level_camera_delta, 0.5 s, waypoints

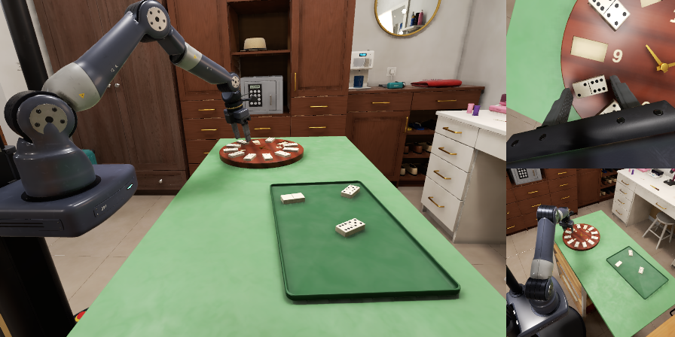R -54 267 1078, 18 97 14, 63 0 -78, 62. Base. Camera 316, -1 35 94, 100 4 0

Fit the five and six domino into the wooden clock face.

R552483361501505500477 B500500500
